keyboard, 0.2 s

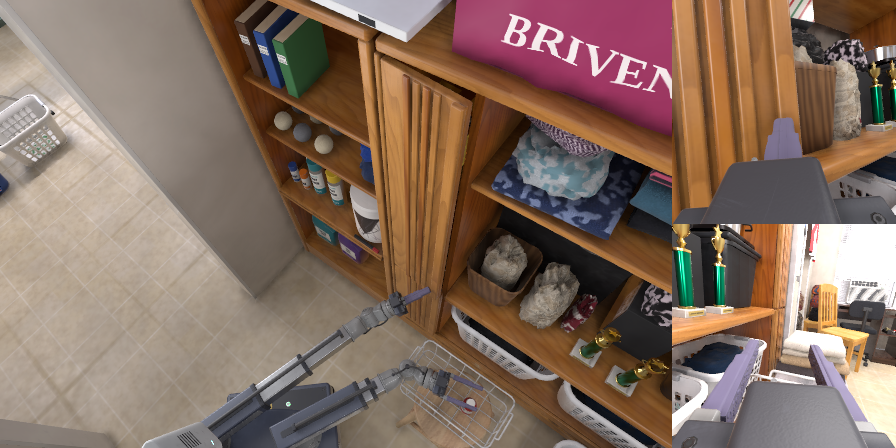R 236 1598 225, 90 -9 -42, -42 0 -91, 58. L 109 1535 585, 90 -35 26, 28 0 -96, 0. Camera 2310, -12 86 50, 99 14 0

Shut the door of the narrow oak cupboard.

L> d9 w7 q1
